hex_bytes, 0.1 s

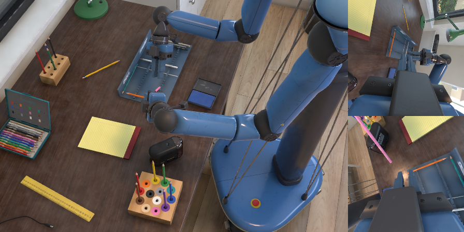R -91 1204 1048, -10 79 -60, -84 25 48, 17. L -114 1118 870, -30 52 80, 13 -81 57, 6. Base. Camera 1357, -2 82 58, 100 2 0

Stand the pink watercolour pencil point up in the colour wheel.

6F08777597BE803940D1B7848E57228408148C8FFF800800800
